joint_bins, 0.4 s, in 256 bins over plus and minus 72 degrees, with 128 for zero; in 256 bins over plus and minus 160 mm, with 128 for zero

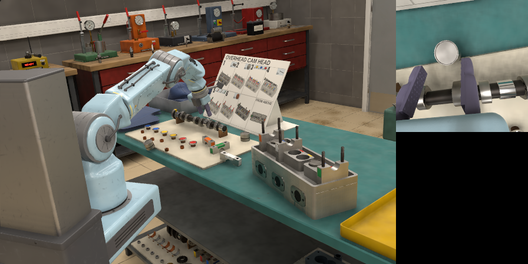R joints 5 73 26 40 -60 68 -150, 827 -3 66, 28 -16 -95, -50 -86 0, 47. Torso joints 505. Base. Camera -688 -627 535, 87 39 -32, 38 -92 -9

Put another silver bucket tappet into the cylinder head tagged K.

128 130 128 126 128 127 128 167 128 128 128 128
